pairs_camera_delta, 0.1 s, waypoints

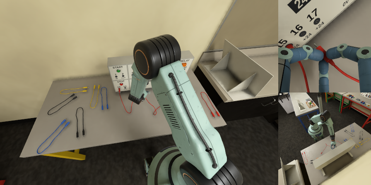R 30 -4 859, 18 -11 98, 47 88 1, 9, tips 0 -11 130, 12 5 132, -12 5 132. Base. Head -9 54. Camera 762, 0 -58 -81

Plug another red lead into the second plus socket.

position x=-13 y=-14 z=+19 rotation rx=+6.5 ry=+0.1 rz=+3.6 grip=-9 thumb thumb_x=+0 thumb_y=+0 thumb_z=+0 index index_x=-8 index_y=-1 index_z=-5 middle middle_x=+8 middle_y=-1 middle_z=-5 | base forward=+0 left=+1 turn_left=+0.0 | head pan=+0.2 tilt=+0.0
